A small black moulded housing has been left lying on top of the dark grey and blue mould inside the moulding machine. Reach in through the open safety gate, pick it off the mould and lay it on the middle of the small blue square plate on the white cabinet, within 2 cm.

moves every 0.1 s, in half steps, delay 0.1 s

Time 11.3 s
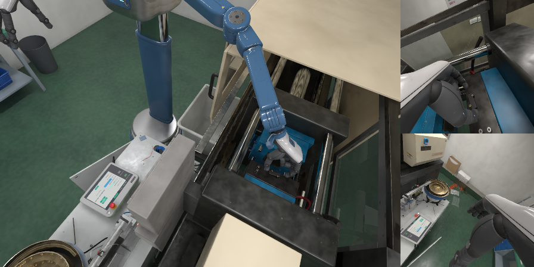C557 R343636451500600501454501411136t521485675i530648677m506649678r482650673l460647646e263587545 L606710346493597477405500530046t522480676i522388678m509438606r486443594l469445585e549620476

L497506506
L495508507
L495508507
L497506506
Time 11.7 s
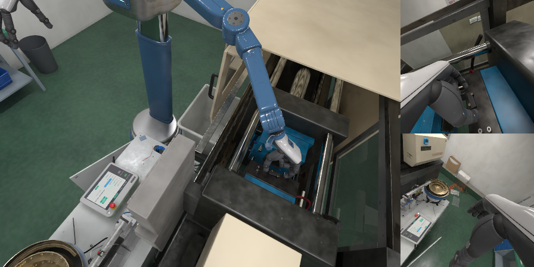C557 R343636451500600500454500411136t521485675i530648677m506649678r482650673l460647646e263587545 L607712346493597477405500530046t522480676i522388678m509438606r486443594l469445585e548622475

L497506506
L498506508
L498506508
L497506506
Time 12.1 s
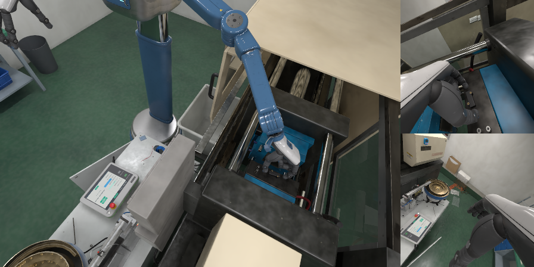C557 R343636451500600501454501411136t521485675i530648677m506649678r482650673l460647646e263587545 L607714346493597477405500530046t522480676i522388678m509438606r486443594l469445585e547623475

L495494507
hold
hold
hold
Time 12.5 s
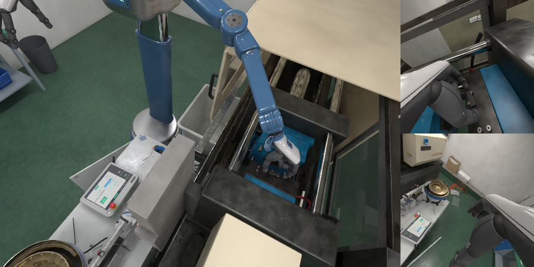C557 R343636451500600501454501411136t521485675i530648677m506649678r482650673l460647646e264587544 L606714347493597477405500530046t522479676i522387678m509438606r486443594l469445585e547623475

hold
hold
Lt500497500i500503500
L497496506t500495500i500505500
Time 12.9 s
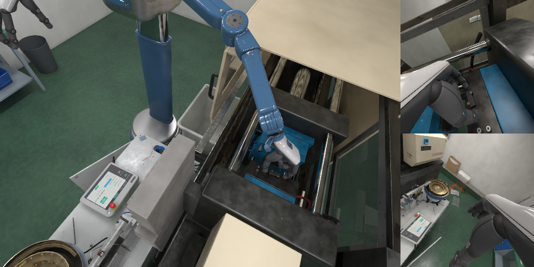C557 R343636451500600501454501411136t521485675i530648677m506649678r482650673l460647646e264587544 L606714346493597477405500530046t521480676i522388678m509438606r486443594l469445585e547623475

hold
Lt500495500i500504500
Lt500496500i500504500
Lt500496500i500504500
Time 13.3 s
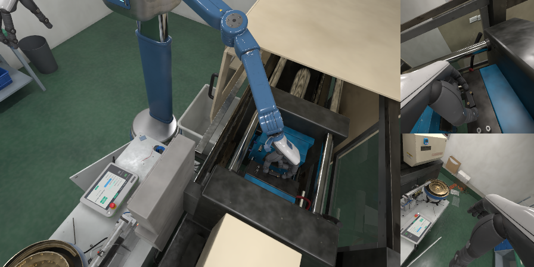C557 R343636451500600500454501411136t521485675i530648677m506649678r482650673l460647646e263587545 L606714346493597477405500530039t522475676i522393678m509438606r486443594l469445585e547623474

Lt500495500i500504500
Li499504500
Lt499495500i499504500
Lt499495500i499504500
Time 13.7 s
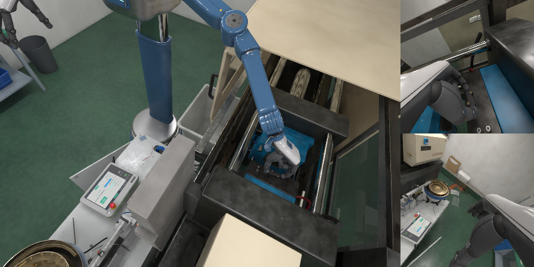C557 R343636451500600501454501411136t521485675i530648677m506649678r482650673l460647646e264587544 L606714346493597477405500530033t522471677i522397678m509438606r486443594l469445585e547623474

Li500505500
Lt499500500i500501500
Lt500497499i500504499m500500499r500500499l501500499
Lt500493499i501507499m500500496r500500496l501499497
Lt501489498i501510498m500501495l501499496
Lm500500495r500500496l501499496
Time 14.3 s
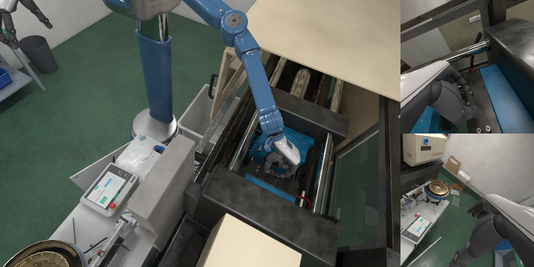C557 R343636451500600501454501411136t521485675i530648677m506649678r482650673l460647646e264587544 L606714346493597477405500530029t522470677i522400678m509438603r486443592l470444583e547623474

Lt501489498i501509498m500500495r500500496l501499496
L497492506t500491499i500508499m500500496r500500496
L497484506i500507499m500500496r500499496l500499497
L497472506t500492499m500500496r500499496l500499497
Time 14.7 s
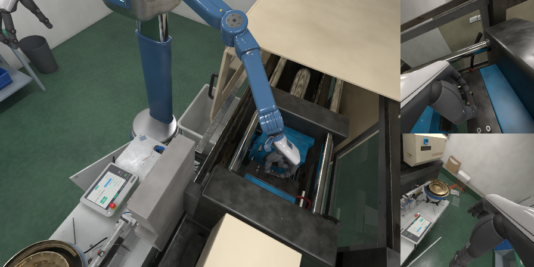C557 R343636451500600501454501411136t521485675i530648677m506649678r482650673l460647646e264587544 L606714346493597477405500530028t522469676i521400678m509438597r486443587l470443578e547623474

L498462508i501507499m500500496r500499496l500499497
L498454508m500500496r500499496l500499497
L495448507t500493499m500499497l500499497
L497448506i501507499r499498498
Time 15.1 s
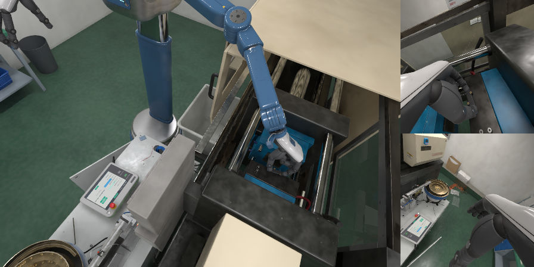C557 R343636451500600501454501411136t521485675i530648677m506649678r482650673l460647646e263587545 L607707346493597477405501530028t521469677i521400678m509438592r486442582l469441574e550620477

L497454506m500498499
L497468506
L497482506t501494499i501506499r500499500l501500500
hold
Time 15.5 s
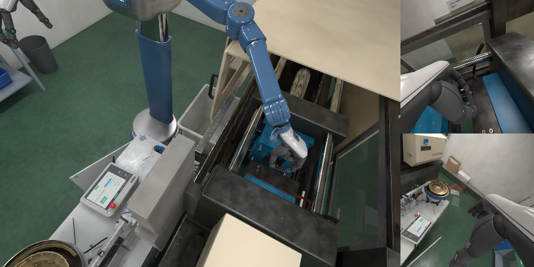C557 R343636451500600501454501411136t521485675i530648677m506649678r482650673l460647646e263587545 L606699347493597477405501530029t521469677i521400678m509436591r486441581l469441573e552617479

hold
Ll500501501
hold
hold
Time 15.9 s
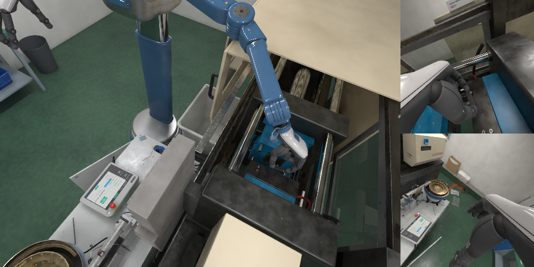C557 R343636450500600501454501411136t521485675i530648677m506649678r482650673l460647646e264587545 L606699346493597477405500530030t522469677i522400678m509436591r486440581l469441573e552617479

L498492508
hold
hold
L497496506
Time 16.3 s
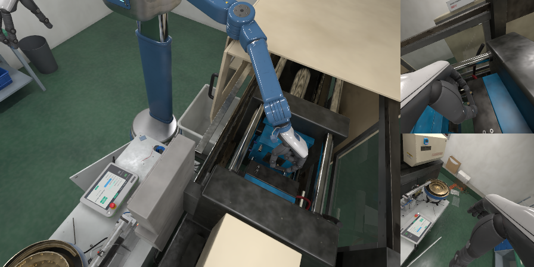C557 R343636451500600500454500411136t521485675i530648677m506649678r482650673l460647646e263587545 L607699347493597477405500530030t522469677i522400678m509436591r486440581l469442574e552617479

hold
L495492507498502501500
L487474509498510501500
L475452513498520501500
L462432522499530503500
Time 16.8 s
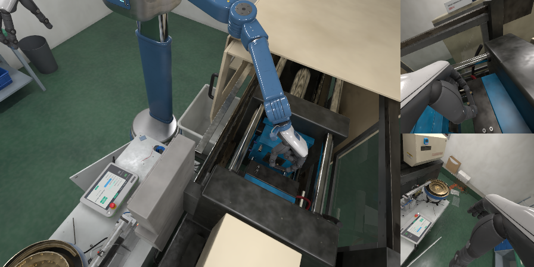C557 R343636450500600501454501411136t521485675i530648677m506649678r482650673l460647646e263587545 L605696347492597477406500534030t522469677i522400678m509436591r486440581l469442574e554616481

L447422533497540504500
L432414543496546505500
L419410548497548506500
L405412551497546506500
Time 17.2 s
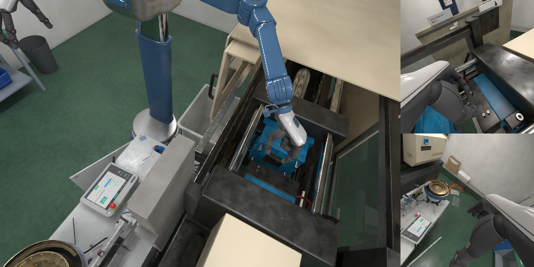C557 R343636451500600501454501411136t521485675i530648677m506649678r482650673l460647646e263587545 L593681353485597478419501559030t522469677i522400678m509436591r486440581l469442574e565609496

L396418551497544506500
L388426550498538505500e523494549
L385432547500530504500e516502535
L378440547500520504500
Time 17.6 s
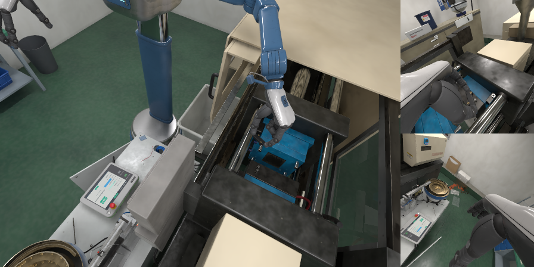C557 R343636451500600501454501411136t521485675i530648677m506649678r482650673l460647646e264587544 L572665363479596481438502579030t522469677i522400678m509436591r486440581l469442574e574605511

L375448546502512504500
L370458546504506500500
L366462542506504499500
L362472539505504497500
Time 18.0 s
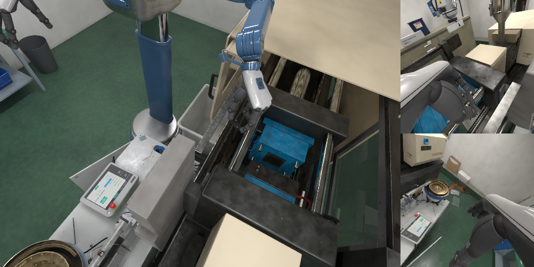C557 R343636451500600501454501411136t521485675i530648677m506649678r482650673l460647646e264587544 L547656372478596482443503582029t522469677i522400678m509436591r486440581l469442574e576605517

L360482535507504496500
L358492532508504494500
L359500529509504491500
L358512527509504491500
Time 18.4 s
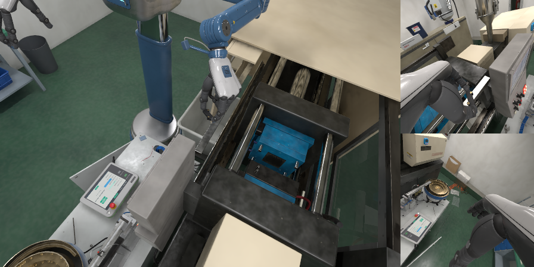C557 R343636451500600501454501411136t521485675i530648677m506649678r482650673l460647646e264587544 L519653379483597485445503583029t522469677i522400678m509436591r486440581l469442574e574604512

L359520525509504491500
L361528524510506488500
L362536526510506488500
Re505502493 L364546525510506488500e431518400
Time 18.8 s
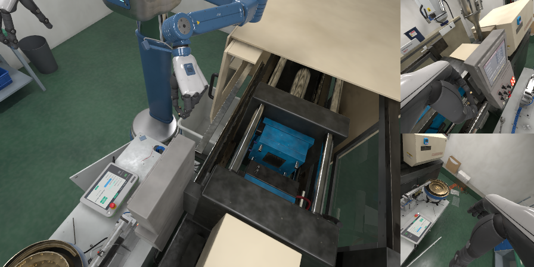C557 R343636451500600501454501411136t521485675i530648677m506649678r482650673l460647646e264587544 L491658383490599490447503585029t522469677i522400678m509436591r486440581l469442574e566607497

L368554525510506488500e424516400
L374562523508506489500
L382572524508506489500
L387578526506506490500
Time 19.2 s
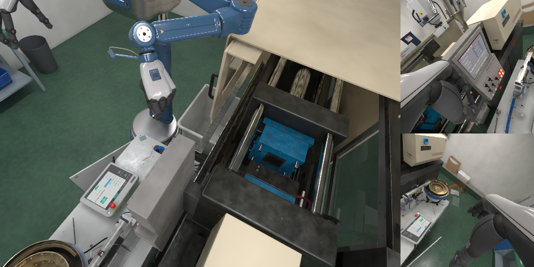C557 R343636451500600501454501411136t521485675i530648677m506649678r482650673l460647646e264587544 L466670388498600496450503587029t522469677i522400678m509436591r486440581l469442574e552611478

L392584528506506490500
L398592529505506493500e413538433
L405596530504504495500e415538441
L414600534503504496500e417546451
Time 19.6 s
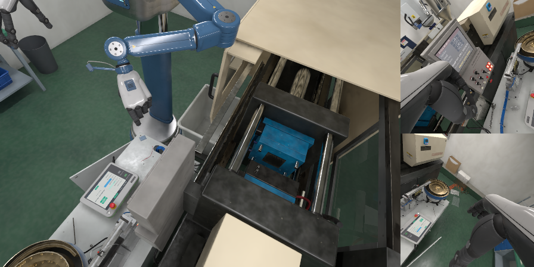C557 R343636451500600501454501411136t521485675i530648677m506649678r482650673l460647646e264587544 L444689393504600500454502589029t522469677i522400678m509436591r486440581l469442574e536618464

L419604539503504496500e421550458
L427606541e426554467
L433610544500502500500e430558474
L439614548e436562482
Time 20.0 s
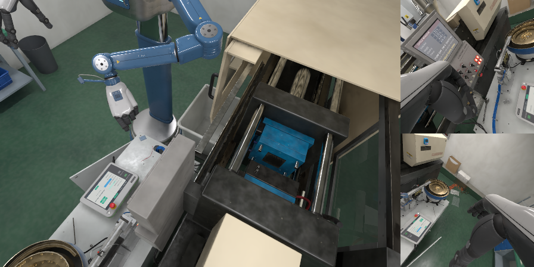C557 R343636451500600501454500411136t521485675i530648677m506649678r482650673l460647646e264587544 L428711400507600502456502590029t522469677i522400678m509436591r486440581l469442574e520627456

L445614550499502503500e439562487
L451616553498500505500e445566495
L457616556497500506500e451568501
L465618562497500506500e456570507
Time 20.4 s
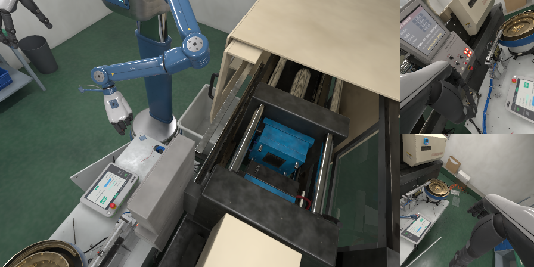C557 R343636451500600501454500411136t521485675i530648677m506649678r482650673l460647646e264587544 L417736410506600502456501590029t522469677i522400678m509436591r486440581l469442574e509640454

L468616564497500506500e458570511
L475616568496498509500e463570515
L478616570496498509500e466570520
L485616574496498509500e468572526
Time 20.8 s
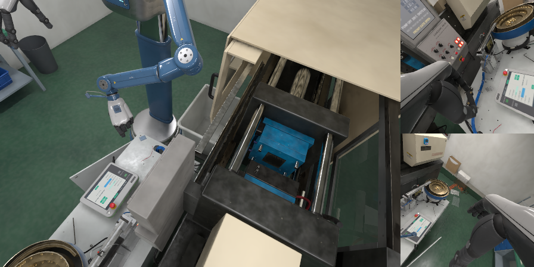C557 R343636451500600501454501411136t521485675i530648677m506649678r482650673l460647646e264587544 L411761423501600499455501589029t522469677i522400678m509436591r486440581l469442574e501654456

L487616575496498509500e470572529
L494614578494498510500e475572534
L496612579494498510500e475570538
L501610583494498510500e477570542
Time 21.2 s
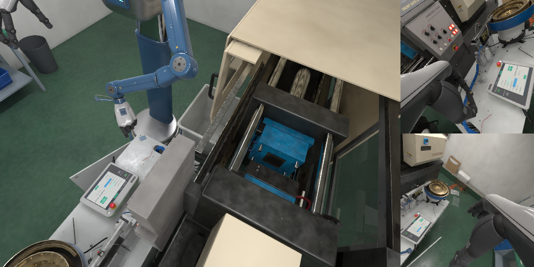C557 R343636451500600501454501411136t521485675i530648677m506649678r482650673l460647646e264587544 L408785438495600497454501589029t522469677i522400678m509436591r486440581l469442574e496668462

L504610584494496510500e477570546
L506608588494496510500e477570551
L508606588494498510500e476568553
L511606589494498510500e476568558
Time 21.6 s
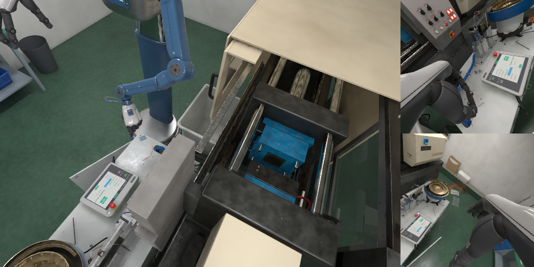C557 R343636451500600501454501411136t521485675i530648677m506649678r482650673l460647646e264587544 L409808455489599493452501588029t522469677i522400678m509436591r486440581l469442574e492683472

L514606590496496509500e475568561
L516604591496496509500e473566564
L517600588495498507500e477564571
L516594582497498506500e489568590
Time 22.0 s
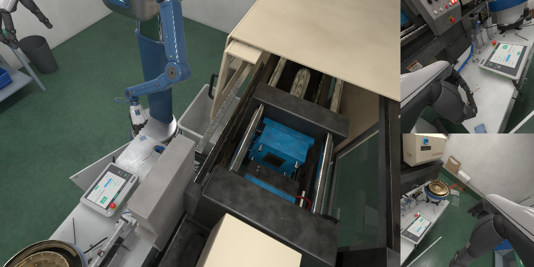C557 R343636451500600501454501411136t521485675i530648677m506649678r482650673l460647646e264587544 L411831473483598490451500587029t522469677i522400678m509436591r486440581l469442574e488697484

L515586576497498506500e502570606
L515574562e504560606
L515562549497498504500e500550595
L509550534e496538577
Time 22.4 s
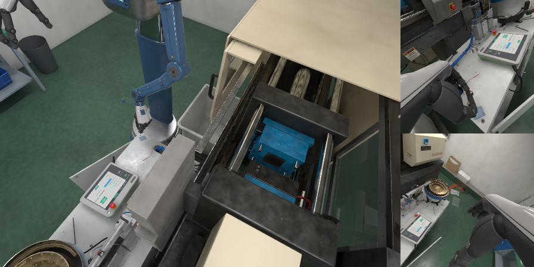C557 R343636451500600501454501411136t521485675i530648677m506649678r482650673l460647646e264587544 L413848487480597489450499587029t522469677i522400678m509436591r486440581l469442574e488710504

L508540523e491528559
L506520511e491516534
L504506503e495506512
hold
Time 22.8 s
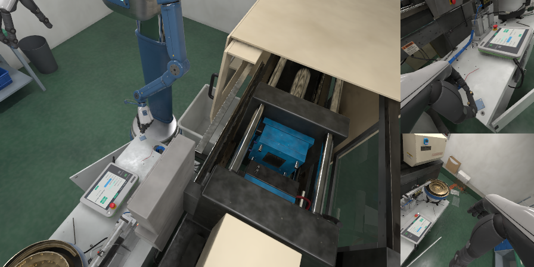C557 R343636451500600501454501411136t521485675i530648677m506649678r482650673l460647646e264587543 L415856491479597488450499586029t522469677i522400678m509436591r486440581l469442574e487716517

hold
hold
L501496502498500501500
R501502506 L501502502
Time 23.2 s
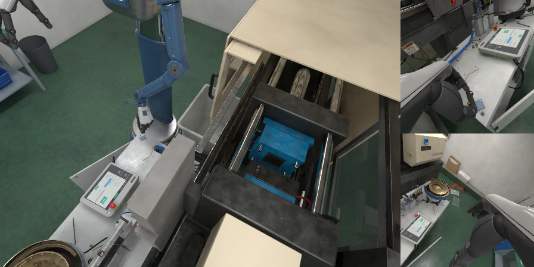C557 R343636451500600501454501411136t521485675i530648677m506649678r482650673l460647646e264587543 L415856491479597488450500586029t522469677i522400678m509436591r486440581l469442574e487716517

R500514504e502520499 L501514502e495518498
R500532504e501536497 L499532503e494536497
R499548503e501550497 L501546502e493548499
R501552502e499552498 L500554500t502494499i500506499m500501501e487548505
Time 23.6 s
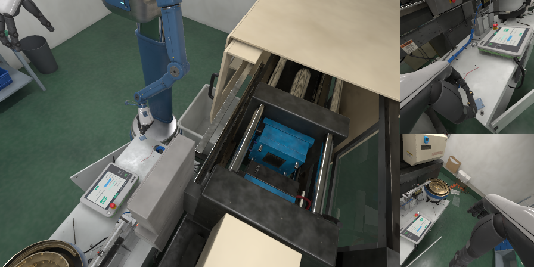C557 R343641451500600501454501411136t521485675i530648677m506649678r482650673l460647646e264590544 L415861491478597488450500586029t522469677i522400678m509436591r486440581l469442574e487719517

R501548502e499550498 L500548500e488546504
R500540504e499546498 L499540503e496542500
R501536506e500544500 L502534504e498542496
R501532506e502542499 L502532504e502540495
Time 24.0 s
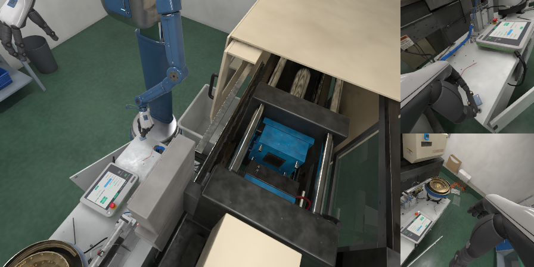C557 R343651451500600501454501411136t521485675i530648677m506649678r482650673l460647646e264600543 L415871491478597488450500586029t523469677i521400678m509437591r486440581l469442574e486728518

R502520504e502532499 L501520502e504532491
Le502516495
Lt499494499
hold
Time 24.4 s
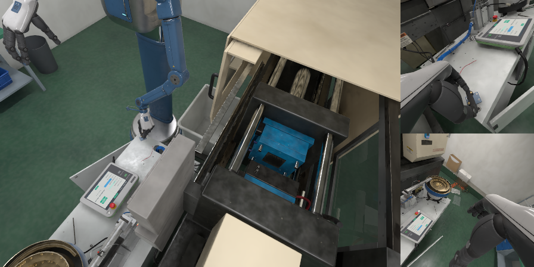C557 R343655451500600500454500411136t521485675i530648677m506649678r482650673l460647646e264606544 L415874491479597487450500586029t523469677i521400678m509437591r486440581l469442574e487735517

hold
hold
L501500502
L502504499
L501508497499500498500
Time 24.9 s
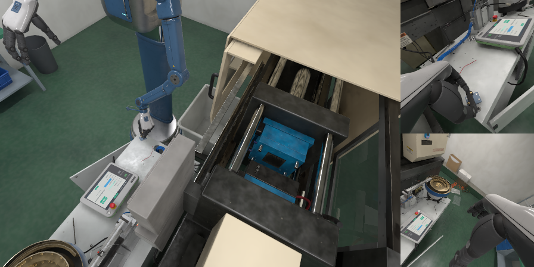C557 R343655451500600500454501411136t521485675i530648677m506649678r482650673l460647646e264606543 L415874491478597488450500586029t522469677i521400678m509437591r486440581l469442574e487734517

R500498504 L501510497
L501508497
L503508496
L501508497
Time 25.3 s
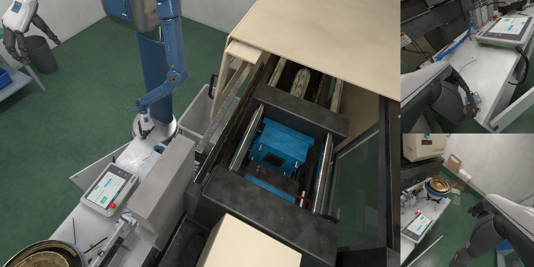C557 R343655451500600501454501411136t521485675i530648677m506649678r482650673l460647646e264606544 L415877490479597487450500586029t522469677i521400678m509437591r486440581l469442574e485735518

L499508498
L501508497
L502508499
L500510500
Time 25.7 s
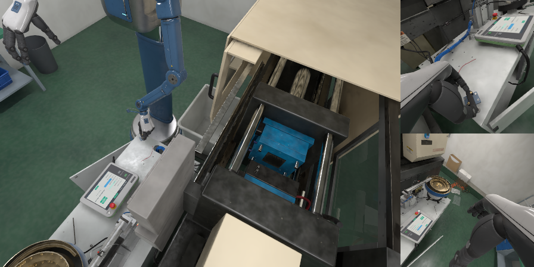C557 R343655451500600500454501411136t521485675i530648677m506649678r482650673l460647646e264606544 L415879489479597487450500586029t522469677i521400678m509437591r486440581l469442574e484736519

L501510502
L501510502
L501508502
L501496502
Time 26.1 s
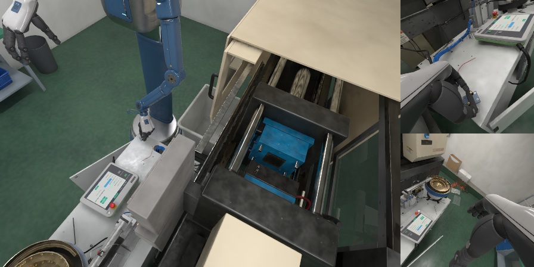C557 R343655451500600500454501411136t521485675i530648677m506649678r482650673l460647646e264606544 L415881489479597487450501586029t522469677i521400678m509437591r486440581l469442574e482736520

hold
hold
hold
hold
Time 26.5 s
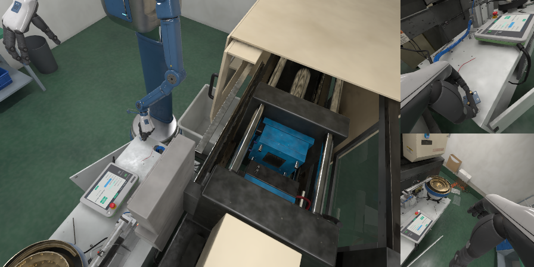C557 R343655451500600500454501411136t521485675i530648677m506649678r482650673l460647646e264606544 L415881489479597487450501586029t522469677i521400678m509437591r486440581l469442574e482736520

hold
Lt499497499i501504499
Lt500499500i500501500
Lt500501500i500499500
hold
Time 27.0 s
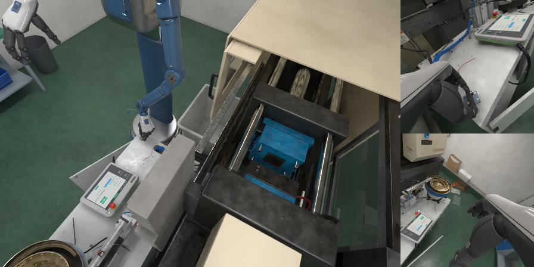C557 R343655451500600500454501411136t521485675i530648677m506649678r482650673l460647646e264606544 L415881489479597487450501586030t522470676i521400678m509437591r486440581l469442574e482736520

Lt500501500i500499500
Li500499500
Lt500505500i500495500
Lt500504500m500501506r500502505l501502505
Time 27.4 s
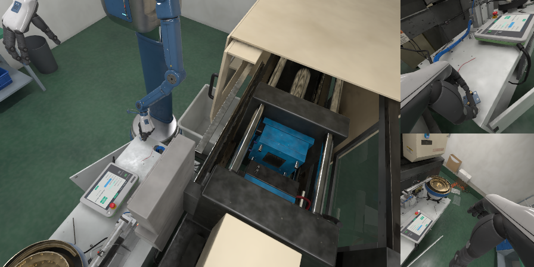C557 R343655451500600500454501411136t521485675i530648677m506649678r482650673l460647646e264606544 L415881489479597487450501586032t522471677i521398678m509437591r486440581l469442574e482736520

Lt500502500m500500509r500501506l500501505
Lm500500509r500501504l500501504
L501492502m500500507r500500503l500500502
L501480502m500500503r500500503l501500502
